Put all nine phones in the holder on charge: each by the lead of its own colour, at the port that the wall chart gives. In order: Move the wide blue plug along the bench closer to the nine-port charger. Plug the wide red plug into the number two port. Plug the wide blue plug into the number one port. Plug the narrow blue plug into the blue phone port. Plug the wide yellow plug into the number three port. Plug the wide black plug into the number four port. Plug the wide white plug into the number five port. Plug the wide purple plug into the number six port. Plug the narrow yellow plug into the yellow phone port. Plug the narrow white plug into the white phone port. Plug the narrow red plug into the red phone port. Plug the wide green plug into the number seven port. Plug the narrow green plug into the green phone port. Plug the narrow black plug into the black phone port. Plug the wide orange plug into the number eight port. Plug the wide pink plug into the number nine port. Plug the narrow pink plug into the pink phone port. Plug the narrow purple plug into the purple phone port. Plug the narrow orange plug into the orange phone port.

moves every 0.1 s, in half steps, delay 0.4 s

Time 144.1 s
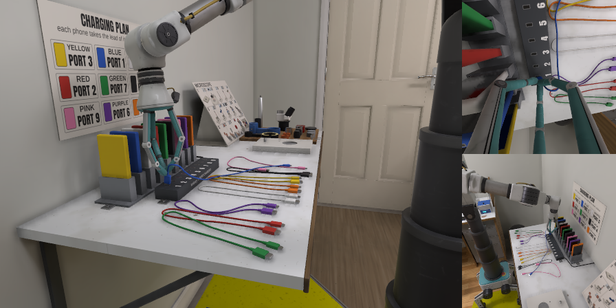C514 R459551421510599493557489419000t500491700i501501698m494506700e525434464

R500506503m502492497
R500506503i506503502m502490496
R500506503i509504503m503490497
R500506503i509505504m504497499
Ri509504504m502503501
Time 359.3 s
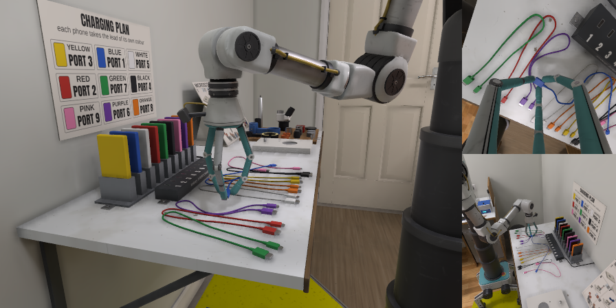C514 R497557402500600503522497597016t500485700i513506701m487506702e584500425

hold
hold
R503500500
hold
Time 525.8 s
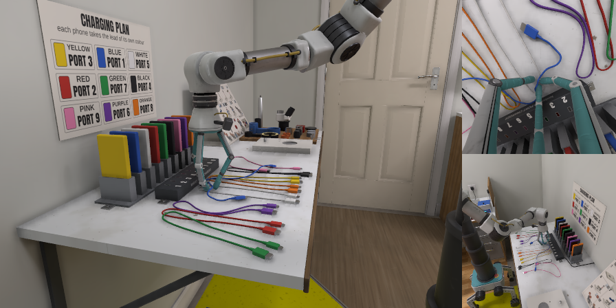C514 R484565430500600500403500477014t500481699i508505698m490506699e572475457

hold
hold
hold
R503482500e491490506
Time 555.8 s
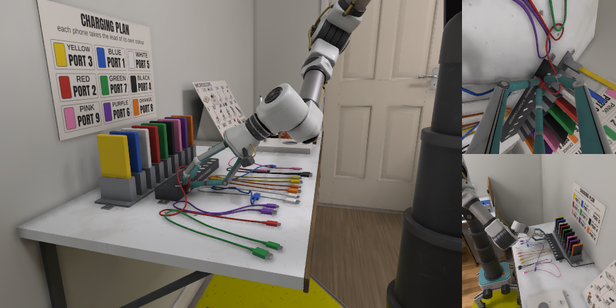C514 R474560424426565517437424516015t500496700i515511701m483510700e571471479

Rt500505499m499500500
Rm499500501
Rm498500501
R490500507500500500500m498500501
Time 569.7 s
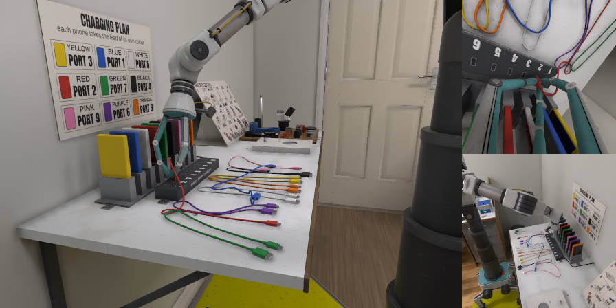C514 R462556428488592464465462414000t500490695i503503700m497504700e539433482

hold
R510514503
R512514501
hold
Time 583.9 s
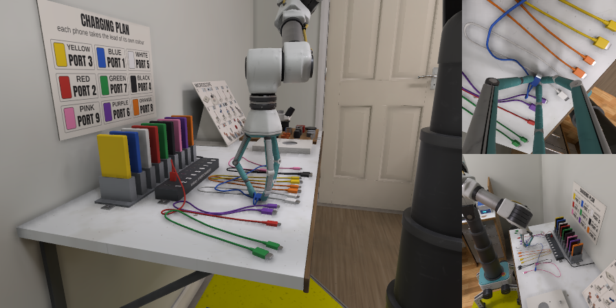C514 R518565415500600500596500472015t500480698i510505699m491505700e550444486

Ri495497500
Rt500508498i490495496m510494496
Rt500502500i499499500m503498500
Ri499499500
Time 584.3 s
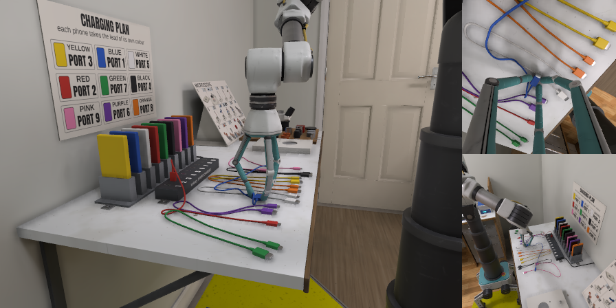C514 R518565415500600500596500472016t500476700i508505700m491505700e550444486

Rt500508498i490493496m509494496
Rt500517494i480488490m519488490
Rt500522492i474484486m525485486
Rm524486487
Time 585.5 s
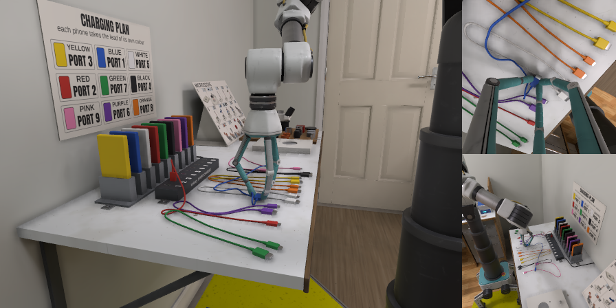C514 R517564415500600500596500472007t500480698i503504699m496503699e550444487

R503500502
hold
hold
hold
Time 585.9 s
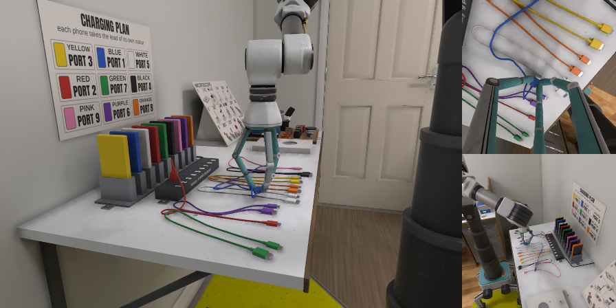C514 R517561415500600500596500472007t500480698i503504699m496503699e550442488

hold
hold
hold
hold
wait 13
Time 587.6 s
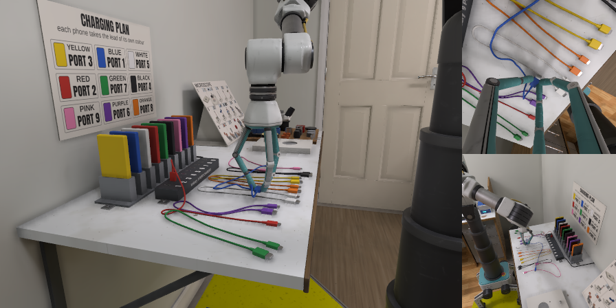C514 R518561415500600500596500472007t500480698i503504699m496503699e550442488

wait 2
R505498496499516502500
R510494493498530503500
R516490489496542505500
R517490488495546506500
R517490488495546506500
R515492486496546505500
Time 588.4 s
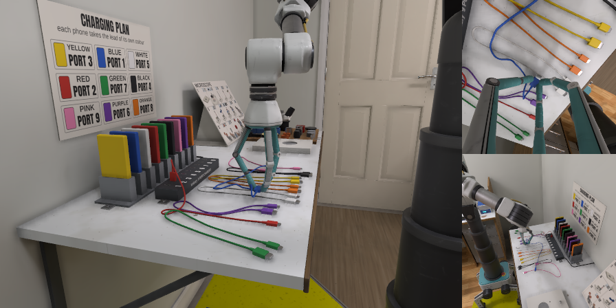C514 R518560414499600499592501462007t500480698i503504699m496503699e552443488

R514492485496546505500
R512492484496546505500
R510494483496546505500
R509494482498546503500
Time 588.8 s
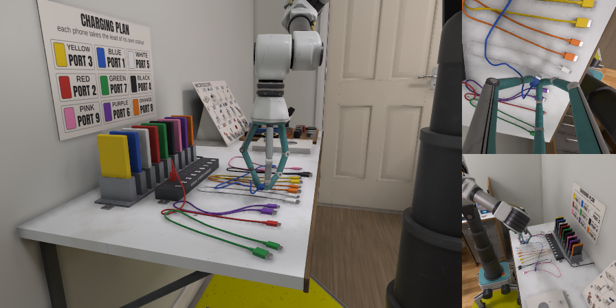C514 R520558412496600498581502441007t500480698i503504699m496503699e557446490

R507494480498546503500
R505496476498546503500
R504496475499548502500
R504498475499548502500
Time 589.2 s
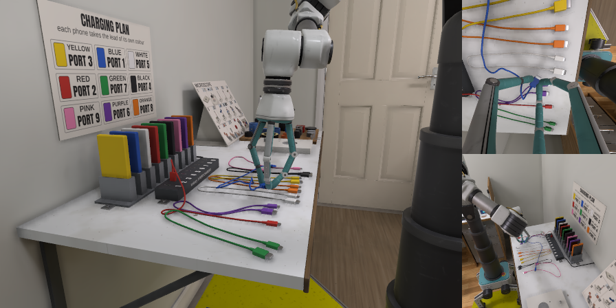C514 R521557409493600498558502419007t500480698i503504699m496503699e560451490

R502496474499546502500e491524476
R500498473500546503500e490526473
R499498472502546501500
R499500472500546500500
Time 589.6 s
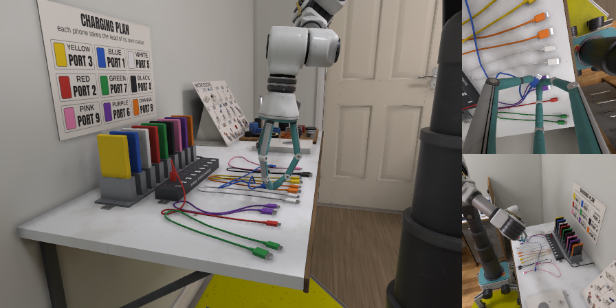C514 R522556405492600499536502407007t500480698i503504699m496503699e562456487

R497500470500546500500
R496500472500546500500
R493500470500546500500
R492500471500546500500
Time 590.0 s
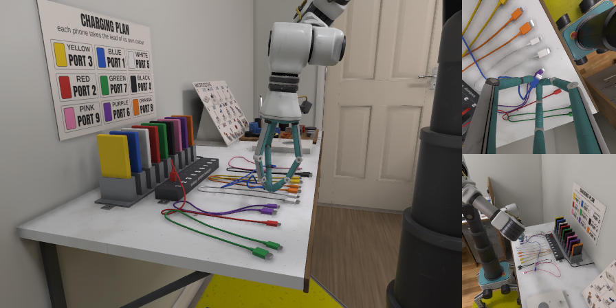C514 R521555400491600502510503400007t500480698i503504699m496503699e560461482

R487502470500548500500
R486502472500548500500
R484502471500546500500
R482502471500546503500
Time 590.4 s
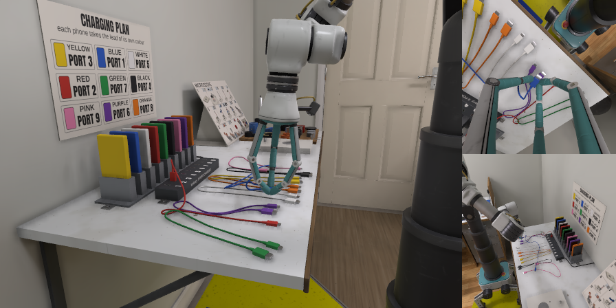C514 R520555395492600504482503402007t500480698i503504699m496503699e560467476

R480502470500546503500
R477504470502546501500e484524455
R474504468500546500500e482522454
R474504471500546500500e483520452
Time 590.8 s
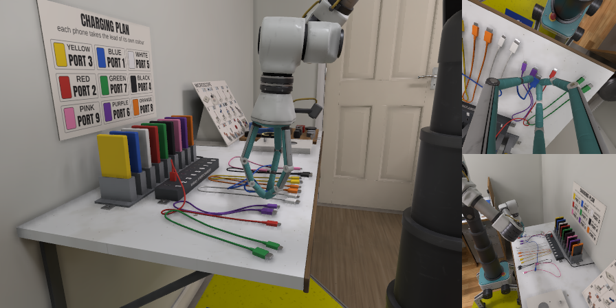C514 R516555389494600507452503412007t500480698i503504699m496503699e558472469

R474506471499546502500
R473506472499546502500
R472512474500546500500
R471516476500546500500
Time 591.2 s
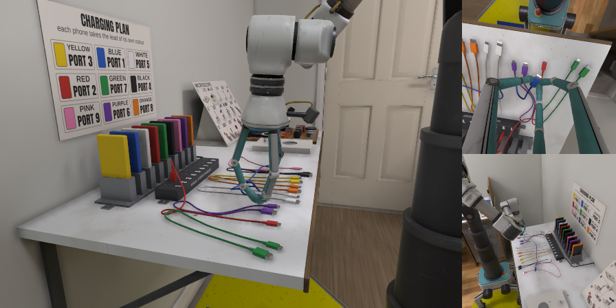C514 R512556385496600508432503427007t500480698i503504699m496503699e556477462

R467526478502546501500
R466534482500544503500
R474528491500532503500
R488516496
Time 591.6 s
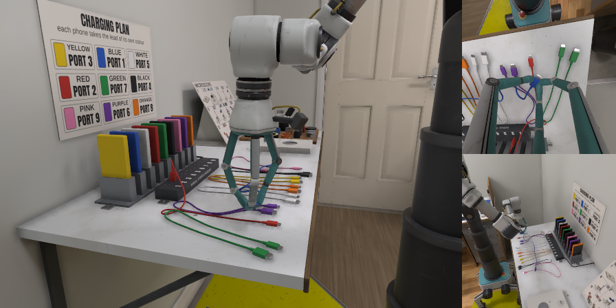C514 R507558380499600509413503451007t500480698i503504699m496503699e555480453

hold
hold
hold
hold
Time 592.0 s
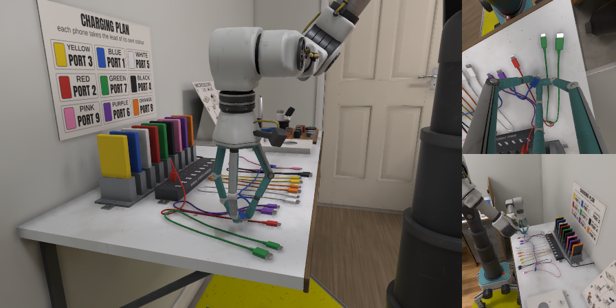C514 R502562378500600510406503467007t500480698i503504699m496503699e555483447

hold
hold
hold
hold
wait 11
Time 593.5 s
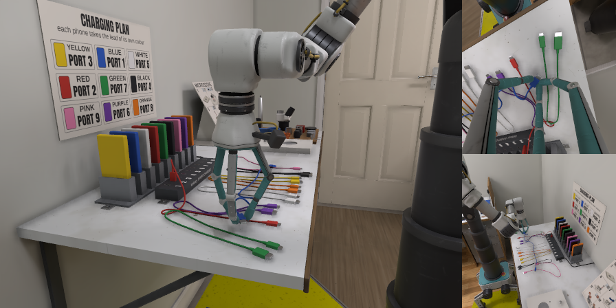C514 R502562378499600510406502467007t500480698i503504699m496503699e555483447

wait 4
R498490483500512500500
R494480465500524500500
R488470449500534500500
R488470446500534500500e477504440
R486474445500534500500e475502439
R486482445500530500500
R484488441500528500500
R483494440500524500500
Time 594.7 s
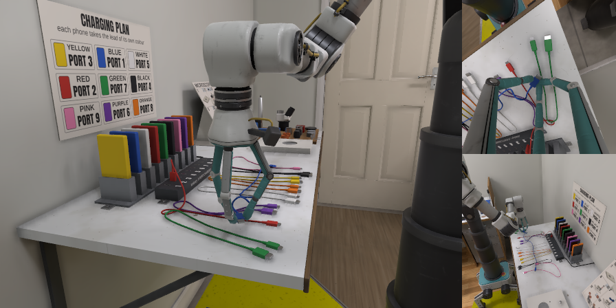C514 R501558372501600510402503480007t500480698i503504699m496503699e553485439

R483498440499524502500
R483500442499522502500
R490500460
hold
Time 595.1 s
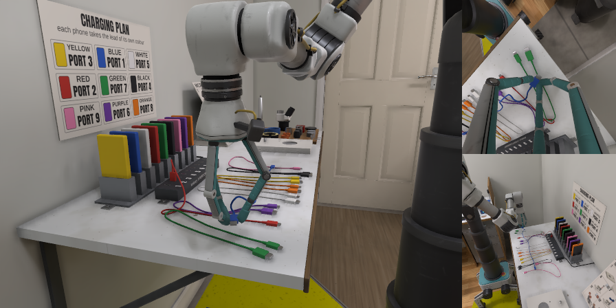C514 R498555360503600509400503500007t500480698i503504699m496503699e550485429

hold
hold
R503502502
hold
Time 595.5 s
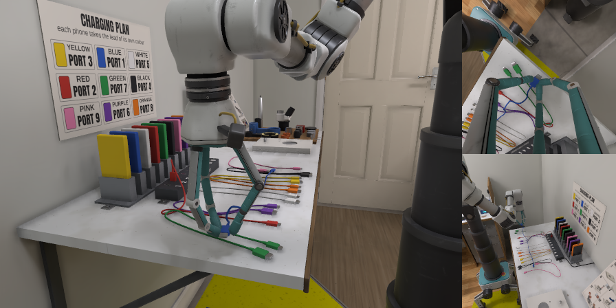C514 R495555352504600509401503510007t500480698i503504699m496503699e548485420

hold
hold
hold
hold
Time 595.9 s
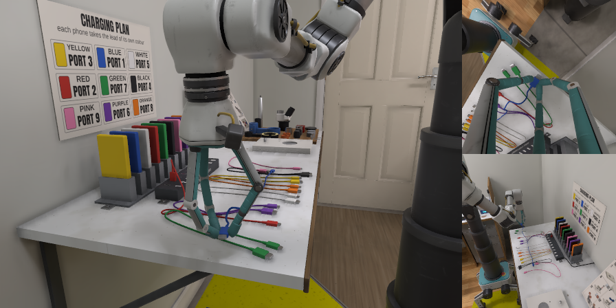C514 R495555352503600509400503510007t500480698i503504699m496503699e548485421

hold
hold
hold
hold
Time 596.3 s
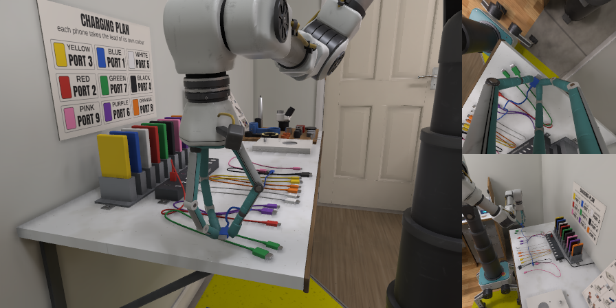C514 R495555352503600509400503509007t500480698i503504699m496503699e548485421

hold
hold
hold
hold
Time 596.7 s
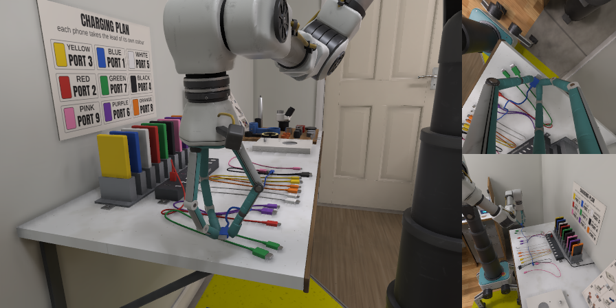C514 R495555352503600509400503509007t500480698i503504699m496503699e548485421

hold
hold
hold
hold
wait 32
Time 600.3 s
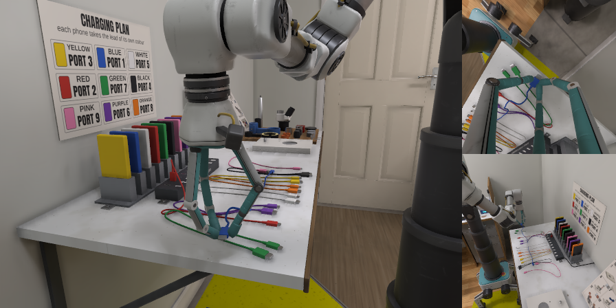C514 R495555352503600509400503509007t500480698i503504699m496503699e548485421

Rt500519494
hold
hold
R479506514500510500500
R456512529500516500500
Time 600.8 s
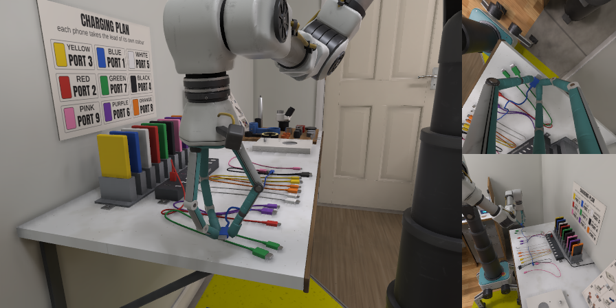C514 R495555352503600509400503509007t500480698i503504699m496503699e548485421

R439514542500522500500
R435516544500524500500
R436516545499524502500e471478496
R439520545499524502500
R446524545499522502500
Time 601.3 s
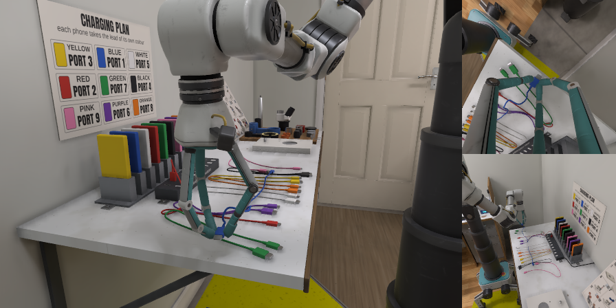C514 R489556356504600509401503517007t500480698i503504699m496503699e547484420

R455528544502520501500
R469530534502516501500
R481530526502512501500
R491528516499506502500
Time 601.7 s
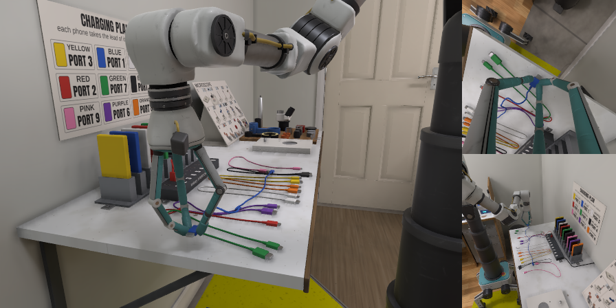C514 R480559362506600508404503529007t500480698i503504699m496503699e543481420

R497524510
hold
R503508502
hold
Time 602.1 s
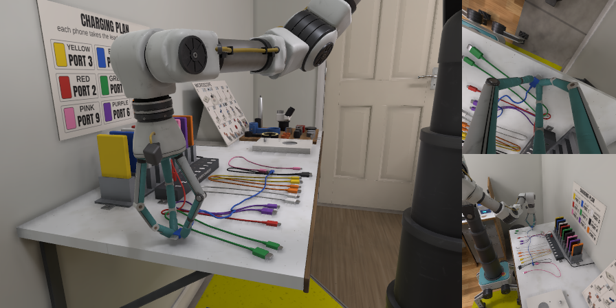C514 R474564368506599508408503538007t500480698i503504699m496503699e542480419

hold
Rt500492500i506502500m494503500
Rt500493500i507502500
Rt500493500i508503501m493504501
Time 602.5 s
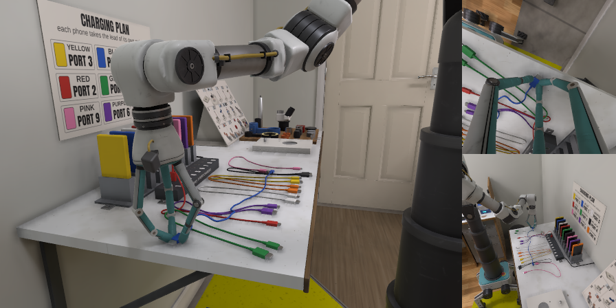C514 R473566369506600507408503538007t500480698i503504698m496503699e542480419

Rt500493500i510504503m492506502
Rt500497500i512505503m491506502
Ri513505504m491506502
Rt500502500i513505504m491505501
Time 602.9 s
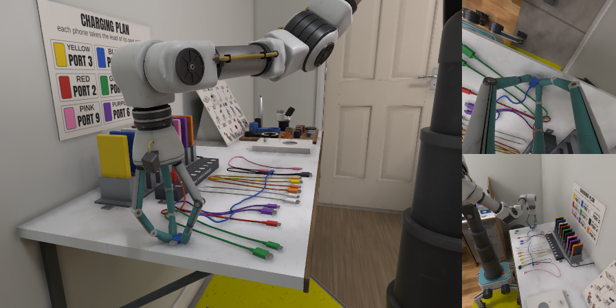C514 R473566369506600507408503538017t500473698i506504697m491505698e542480419

Ri513506503m492505500
Rm497502499
Ri512507503m503498499
Ri511508503m505497500
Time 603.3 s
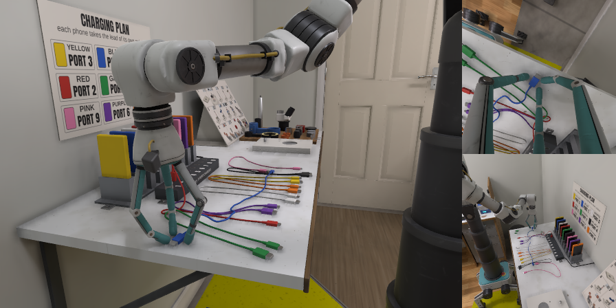C514 R473566369506600507408502538029t500470698i511506698m482511700e542480419

Ri511509503m504497500
Ri510510503
R502504501m501499500
R502496501i508508503
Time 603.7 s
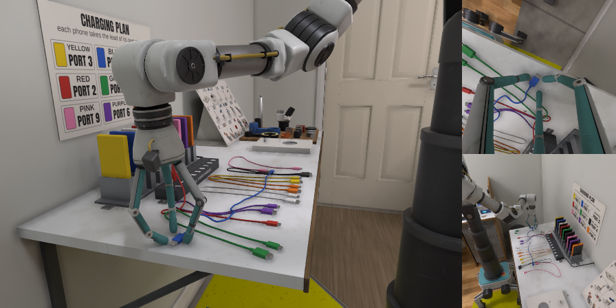C514 R473566369506600507408502538033t500471698i514507698m479512699e542480419

R503486502i507507503
R503476502i505504502
R503470502i500498501
R503468500t500499501i496495499
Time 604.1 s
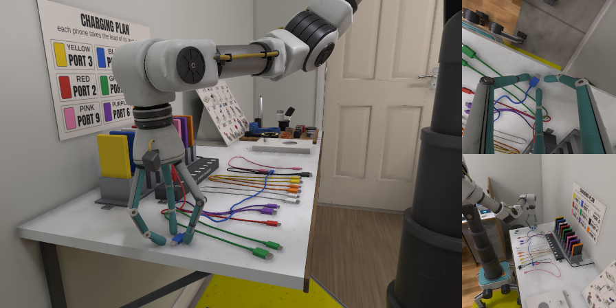C514 R473565369506600507408503538036t500471698i519513699m482510699e542480419

R502470501i495495499
R502480501t500499501
hold
Rt500499500
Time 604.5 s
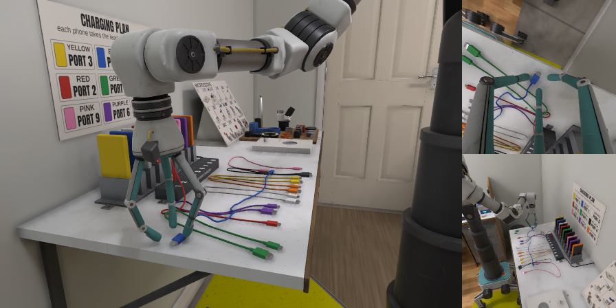C514 R473561369506600507408503538037t500470698i521513701m482510699e542480421

hold
hold
Rt500504502i498498500m502499500
hold
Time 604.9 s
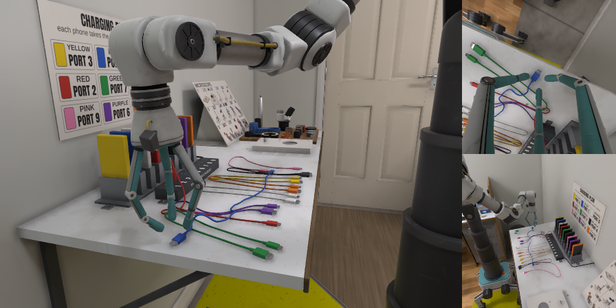C514 R473559369506600507408503538035t500469699i517510700m482510699e542480421

Rt500506501m502499500
Rt500508500
Rt500509500
Rt500509499
Rt500509499
Rt500509499
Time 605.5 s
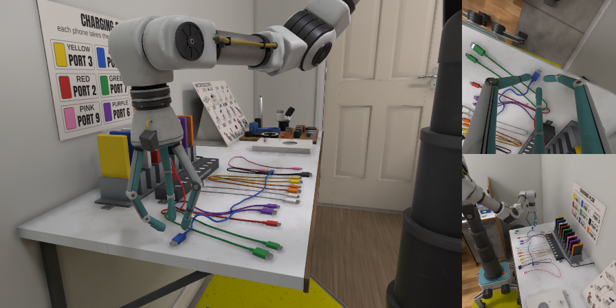C514 R473559369506600507408503538025t500478701i516509700m485509699e542480421

Rt500509499
Rt500507499
Rt500504499
hold
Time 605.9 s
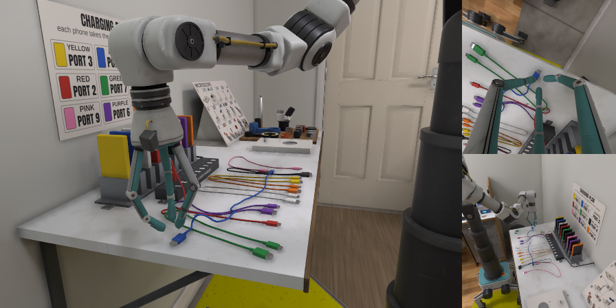C514 R473558369506600507408503538017t500491700i516509700m485509699e542480421

hold
R506492502494514498500
R508486503487528498500e504504511
R510482503481540496500
R511482506479542494500
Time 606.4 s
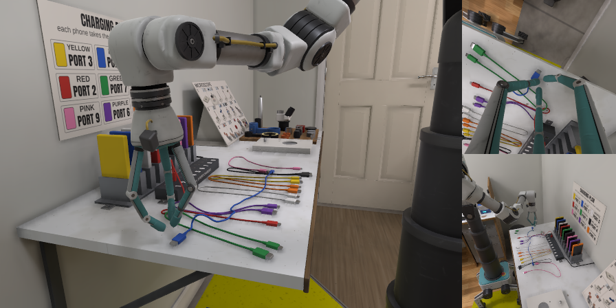C514 R473559369506600507408503538013t500496699i516509700m485509699e542480421

R512482504479542494500
R511482506481540496500
R511486506481540496500
R508490506481542496500
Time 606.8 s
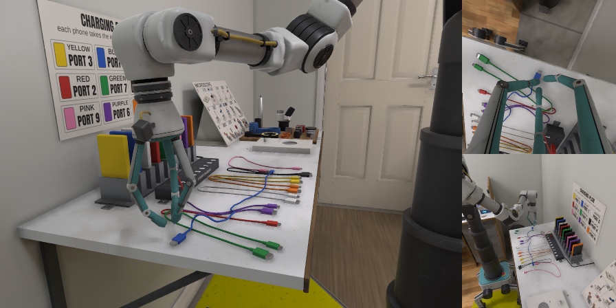C514 R474556368508600497417509555013t500496699i516509700m485509699e545482424

R508494506479542494500
R506496505479542494500
R505498506481540496500
R505500506481540496500
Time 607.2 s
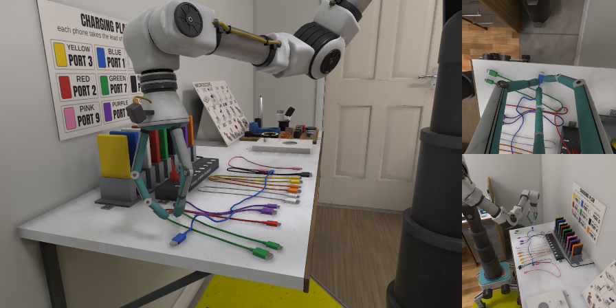C514 R476553368509598481435520574013t500496699i516509700m485509699e550486427

R507502508481542496500e534518508
R507502508478542496500
R507502508479542494500
R505502506480540497500
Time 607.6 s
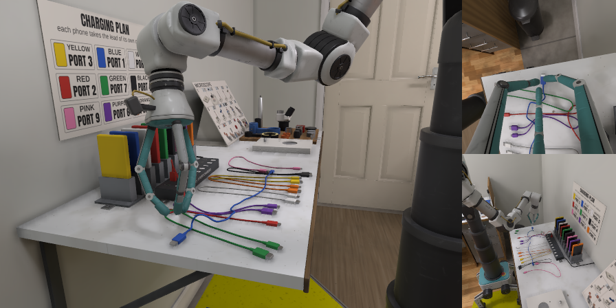C514 R476552368506595470453529583013t500496699i516509700m485509699e557490428

R505502506481540496500
R508504506481542496500
R506504505481542496500
R508506506481542496500
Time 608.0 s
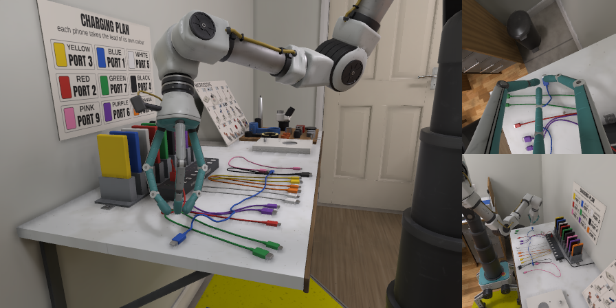C514 R476552368499590457476541588013t500496699i516509700m485509699e565493430

R506506505480540497500
R506508505478542496500
R506508505478542496500
R508512506481542496500
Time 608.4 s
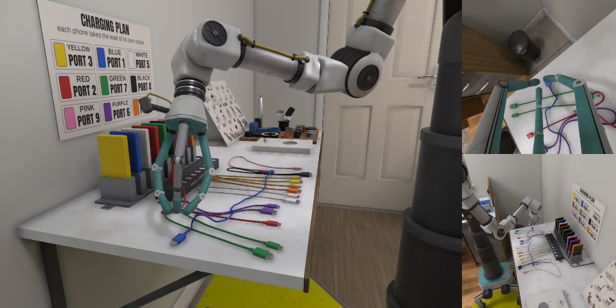C514 R476552368489584448501553585013t500496699i516509700m485509699e574497428

R508518506482538497500
R508526506484534495500
R507536508488524499500
R504544508
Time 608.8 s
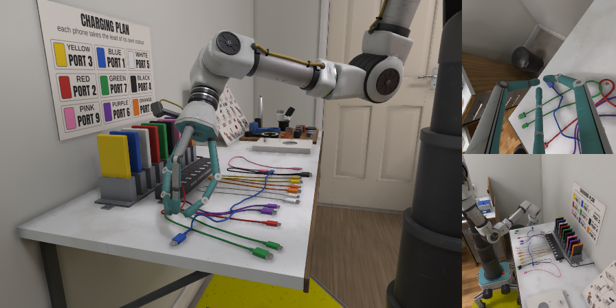C514 R476553369477578442523562575013t500496699i516509700m485509699e584501424

R505536506
hold
R503506502500500500500
hold
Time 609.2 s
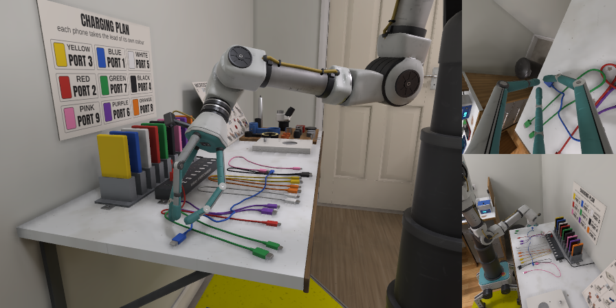C514 R477559369470574440533567567013t500496699i516509700m485509699e591502420

hold
R502512501500502500500
R503522502500504500500e497500500
R503528502500506500500
R503524502
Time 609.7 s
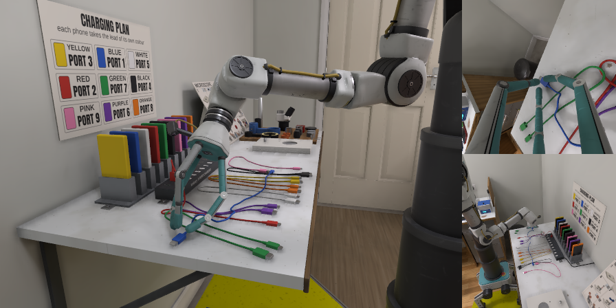C514 R477560370470574440533567567013t500496699i516509700m485509699e591502420

hold
hold
hold
Ri492497500m506497501
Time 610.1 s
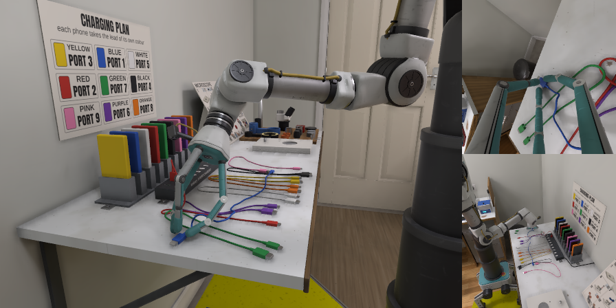C514 R477564370469575441535567566013t500496699i516509700m485509699e592502420

R502502501i492498500m505498501
Ri492497499m505498501
R502502501i490496498m508498500
Ri489496497m511498498
Ri488497496m514499496
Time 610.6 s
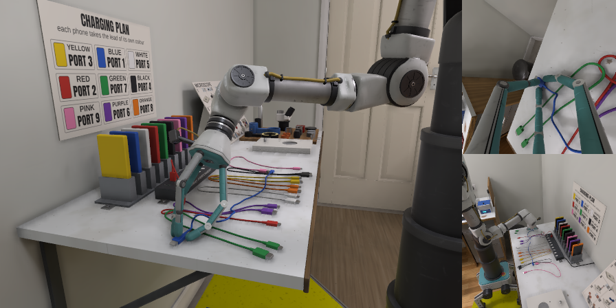C514 R477565370468575441535567566009t500496699i513507700m486507700e592502420

Ri489499496m514502496
Ri489501496m514503496
Ri489503496m513504496
hold
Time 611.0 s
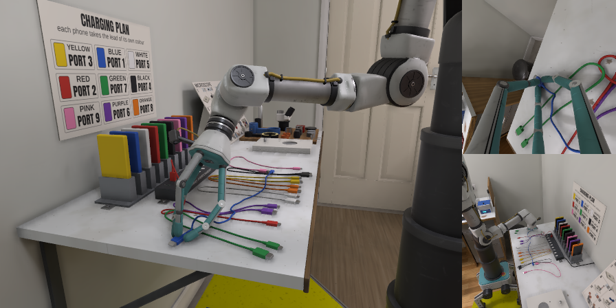C514 R477565370468575441535567566007t500496699i511505701m487505702e592502420

hold
hold
hold
R505492504
